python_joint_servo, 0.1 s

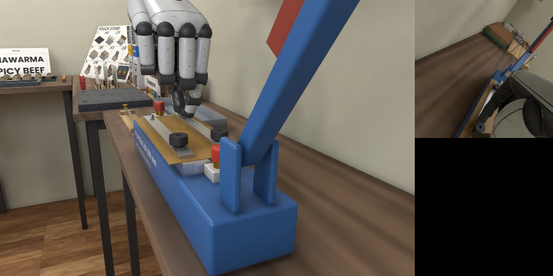R joints -12 6 89 -72 110 63, 571 -27 103, 0 0 -100, 9 -100 0, 7, tips 21 45 176, 22 85 178, 9 62 102, -14 57 91, -30 56 82. Torso joints 203. Base. Camera 411 -507 205, 37 88 -31, 92 -39 0
arm.servo_j([-0.216, 0.106, 1.552, -1.262, 1.917, 1.100])
arm.gripper.move(0.007)
arm.move_thumb(0.021, 0.045, 0.176)
arm.move_index(0.022, 0.085, 0.178)
arm.move_middle(0.009, 0.062, 0.102)
arm.move_ring(-0.014, 0.057, 0.091)
arm.move_little(-0.030, 0.056, 0.082)
torso.move(0.203)
base.move(0.000, 0.000, 0.000)

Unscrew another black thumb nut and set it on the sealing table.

arm.servo_j([-0.214, 0.092, 1.568, -1.244, 1.884, 1.089])
arm.gripper.move(0.000)
arm.move_thumb(0.023, 0.054, 0.175)
arm.move_index(0.024, 0.074, 0.175)
arm.move_middle(0.009, 0.062, 0.098)
arm.move_ring(-0.014, 0.057, 0.087)
arm.move_little(-0.029, 0.057, 0.078)
